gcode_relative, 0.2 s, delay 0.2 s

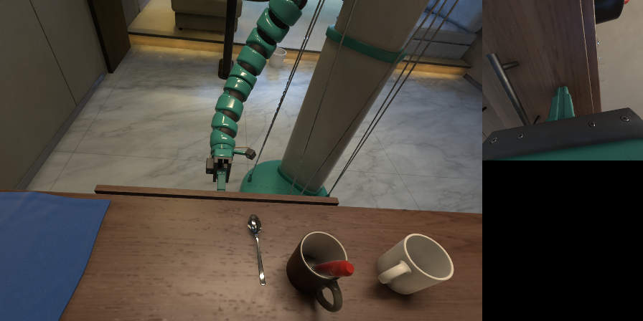R 607 37 165, 69 71 -17, 12 13 98, 0. Camera 877 277 704, -55 -40 -73, -69 72 12

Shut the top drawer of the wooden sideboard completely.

G91 G1 X10.0 Y9.5 Z0.6 A0.0 B0.0 C0.0 S0.5
